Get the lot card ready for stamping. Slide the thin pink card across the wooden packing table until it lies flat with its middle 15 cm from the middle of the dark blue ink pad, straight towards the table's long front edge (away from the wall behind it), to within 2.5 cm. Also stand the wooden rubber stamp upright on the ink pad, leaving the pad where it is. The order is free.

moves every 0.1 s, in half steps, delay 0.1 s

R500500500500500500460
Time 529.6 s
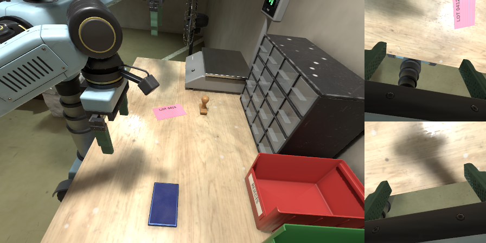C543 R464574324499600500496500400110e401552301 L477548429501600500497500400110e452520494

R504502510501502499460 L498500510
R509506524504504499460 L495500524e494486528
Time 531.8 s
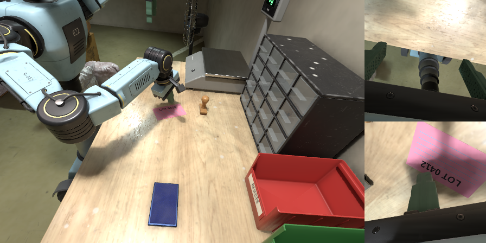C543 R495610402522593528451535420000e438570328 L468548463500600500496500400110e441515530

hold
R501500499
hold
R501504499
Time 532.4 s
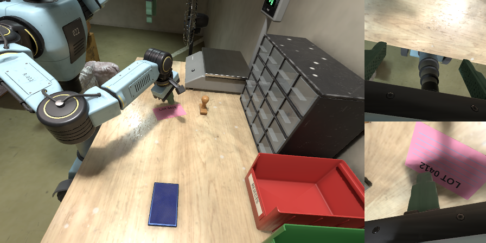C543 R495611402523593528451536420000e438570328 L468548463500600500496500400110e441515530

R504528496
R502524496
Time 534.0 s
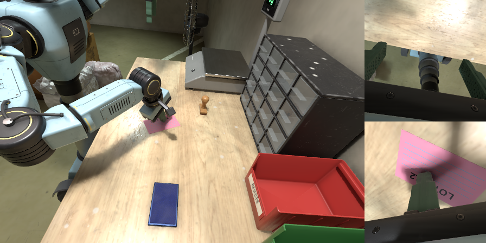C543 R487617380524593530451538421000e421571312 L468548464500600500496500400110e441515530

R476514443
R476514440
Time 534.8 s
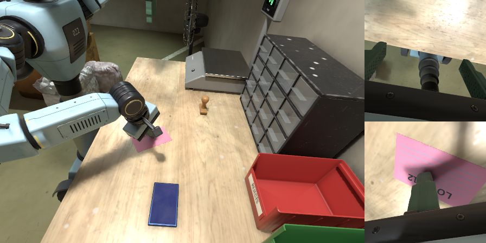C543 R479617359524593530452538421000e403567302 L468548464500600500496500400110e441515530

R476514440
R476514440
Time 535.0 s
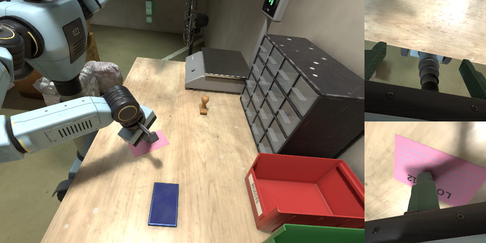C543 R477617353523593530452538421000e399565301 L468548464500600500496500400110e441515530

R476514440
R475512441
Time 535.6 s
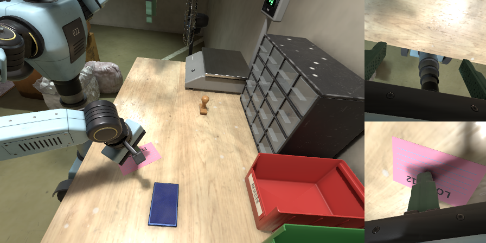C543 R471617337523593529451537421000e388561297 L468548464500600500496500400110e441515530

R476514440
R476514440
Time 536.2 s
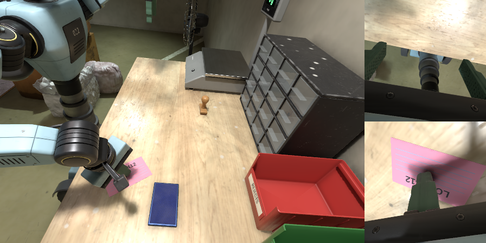C543 R465617321523593529452537421000e379556296 L468548464500600500496500400110e441515530

R475512441
R475512441
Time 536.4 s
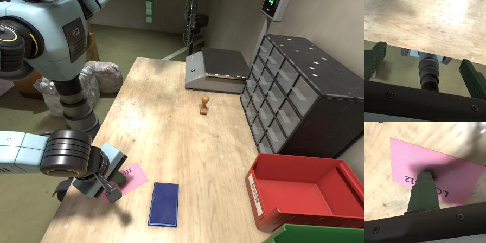C543 R463617316524593529452537421000e376555296 L468548464500600500496500400110e441515530

R476514443
R477514447
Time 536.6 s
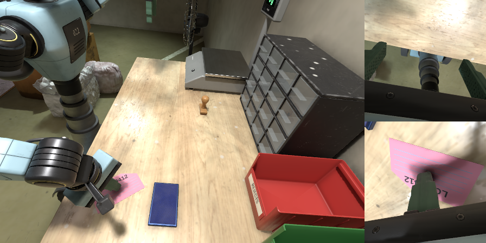C543 R460617310523593529452537421000e374554296 L468548464500600500496500400110e441515530

R482514454
R487510468
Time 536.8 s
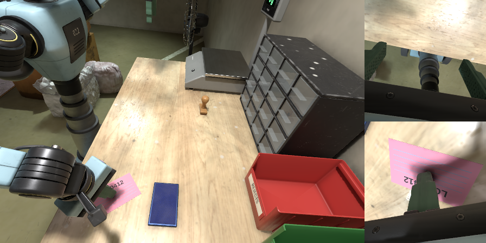C543 R458617306523593529452537421000e373553296 L468548464500600500496500400110e441515530

R491502479
R495496489
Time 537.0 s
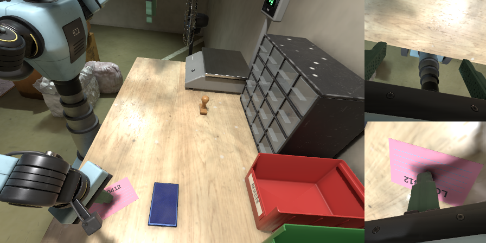C543 R457617303523593529452537421000e372552296 L468548464500600500496500400110e441515530

R499494499
hold
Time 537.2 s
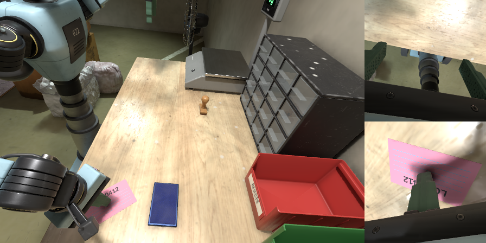C543 R457616301523593528451536420000e372552296 L468548463500600500496500400110e441515530

hold
hold
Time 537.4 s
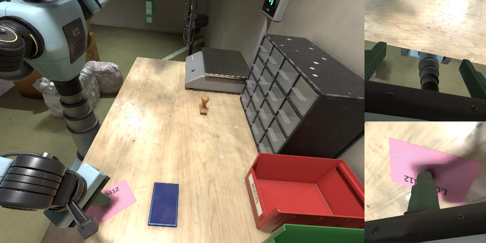C543 R457616302523593528451536420000e372552296 L468548464500600500496500400110e441515530

R501484501500500500540
R505464509500500500540
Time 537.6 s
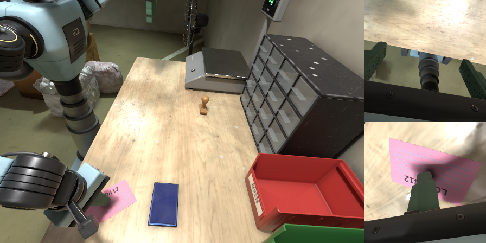C543 R457616302523593528451536420000e372552296 L468548463500600500496500400110e441515530

R515438522500500500540
R526420536500500500540
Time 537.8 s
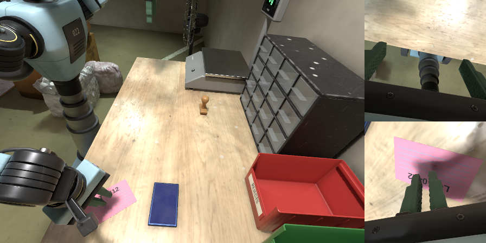C543 R457612302523593528451536420019e371552296 L468548463500600500496500400110e441515530

R539426556497500500540
R550444574493498501528
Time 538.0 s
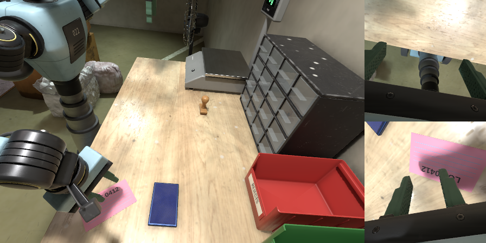C543 R460604306523593528451536420048e373552296 L468548463500600500496500400110e441515530

R560468584490496501500
R563486587487496501500
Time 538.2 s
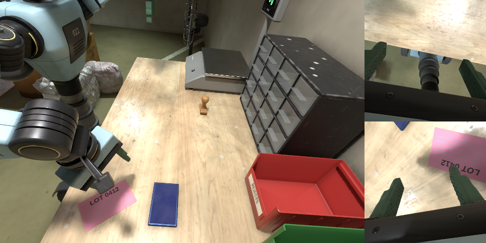C543 R465597314522594525452533419076e379554296 L468548464500600500496500400110e441515530

R564496591489496500500
R564498591490496501500
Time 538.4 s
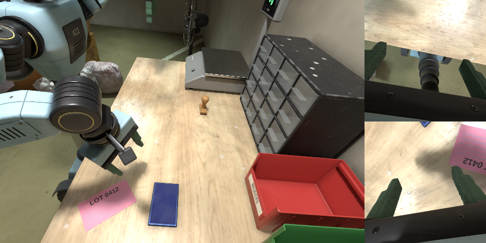C543 R472595323522595521453529417076e388558297 L468548463500600500496500400110e441515530

R564498591490496501500
R562498590490496501500e598514540
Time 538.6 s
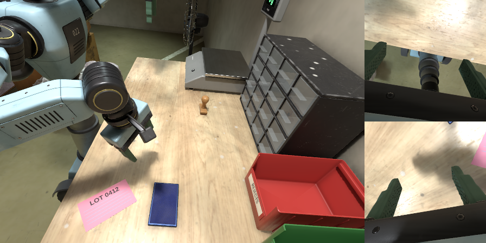C543 R478595333521596518454526415076e399562300 L468548463500600500496500400110e441515530

R562498590489496500500
R562496590490496498500
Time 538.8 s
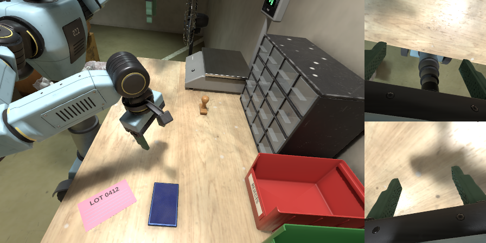C543 R485595343520597514455522414076e410564305 L468548463500600500496500400110e441515530

R564498591492496500500
R564498591490496501500
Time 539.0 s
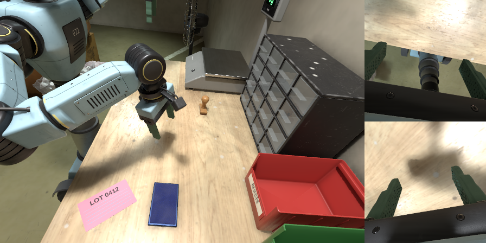C543 R492595352520597511456519412076e420565311 L468548464500600500496500400110e441515530

R562498590489496500500
R562498590489496500500
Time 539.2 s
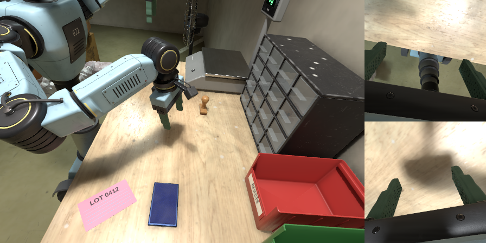C543 R499594362519598507457515411076e430565318 L468548463500600500496500400110e441515530

R562498590489498500500
R562498590490496498500
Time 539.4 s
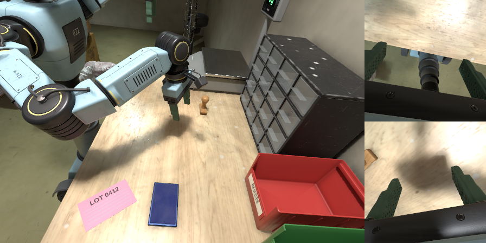C543 R506594372519598503459511410076e438564328 L468548463500600500496500400110e441515530

R564498591490496498500
R562496590490496498500
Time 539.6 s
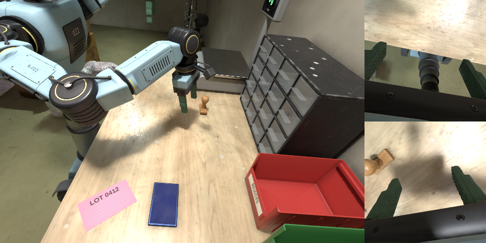C543 R512594382519598500460508409076e445562338 L468548464500600500496500400110e441515530

R556498579492496500500
R548498565492498500500
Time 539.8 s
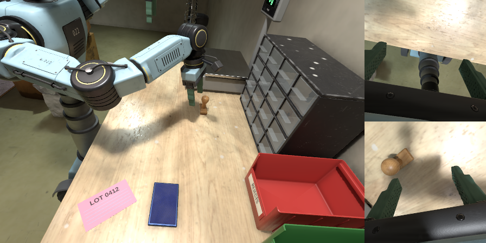C543 R519593392519598496461504408076e451559350 L468548463500600500496500400110e441515530

R534498545
R522500529499498499500
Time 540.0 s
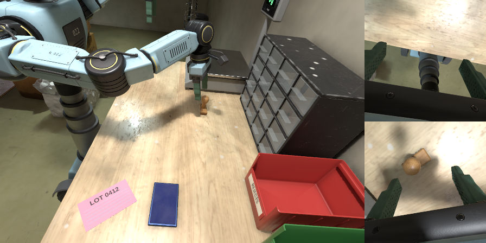C543 R524593399519598493461501408076e454556361 L468548464500600500496500400110e441515530

R511502512499498499500
hold
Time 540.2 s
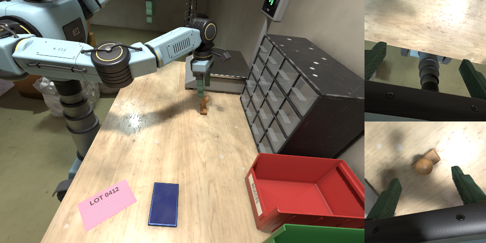C543 R527593402519598492462500408076e455555367 L468548464500600500496500400110e441515530

hold
hold
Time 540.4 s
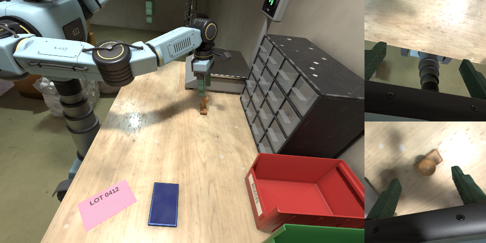C543 R527593403519598492462500407076e455555368 L468548464500600500496500400110e441515530

hold
hold
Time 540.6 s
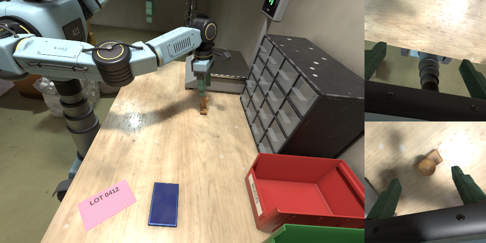C543 R527593403519598492462500407076e455555367 L468548464500600500496500400110e441515530

hold
R500500497
hold
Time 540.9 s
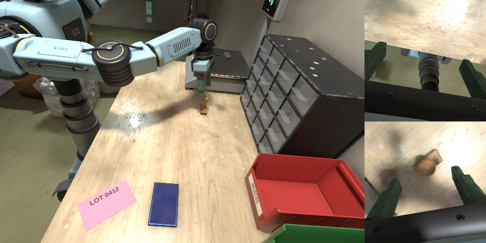C543 R527593403519598492462500407076e455555367 L468548464500600500496500400110e441515530

hold
hold
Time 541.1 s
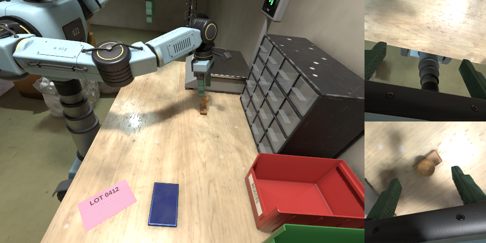C543 R527593402519598492462500407076e455555367 L468548463500600500496500400110e441515530

R503512500
R507526496
